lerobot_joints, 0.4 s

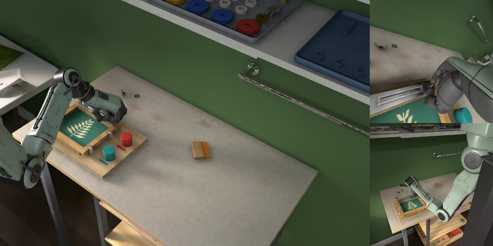R joints -36 11 102 -35 -94 57, 566 209 58, 3 -2 -100, 86 -51 4, 5, tips 22 39 128, 24 73 131, 8 53 81, -13 48 73. Torso joints 780. Base. Camera 19 -813 1148, 48 54 -69, 77 -63 5
{"j1.pos": -35.5, "j2.pos": 11.4, "j3.pos": 101.9, "j4.pos": -35.3, "j5.pos": -94.3, "j6.pos": 57.5, "grip.pos": 4, "thumb_x.pos": 22.1, "thumb_y.pos": 38.7, "thumb_z.pos": 128.4, "index_x.pos": 23.8, "index_y.pos": 72.8, "index_z.pos": 131.4, "middle_x.pos": 8.4, "middle_y.pos": 52.6, "middle_z.pos": 81.3, "ring_x.pos": -13.3, "ring_y.pos": 48.3, "ring_z.pos": 72.8, "t1.pos": 779.9, "forward.pos": 0.0, "left.pos": 0.0, "turn_left.pos": 0.0}

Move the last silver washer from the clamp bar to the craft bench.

{"j1.pos": -35.5, "j2.pos": 12.4, "j3.pos": 104.3, "j4.pos": -35.5, "j5.pos": -97.0, "j6.pos": 55.5, "grip.pos": 0, "thumb_x.pos": 22.5, "thumb_y.pos": 44.8, "thumb_z.pos": 125.9, "index_x.pos": 25.0, "index_y.pos": 65.5, "index_z.pos": 128.0, "middle_x.pos": 8.4, "middle_y.pos": 53.6, "middle_z.pos": 75.6, "ring_x.pos": -13.3, "ring_y.pos": 50.2, "ring_z.pos": 67.8, "t1.pos": 780.0, "forward.pos": 0.0, "left.pos": 0.0, "turn_left.pos": 0.0}
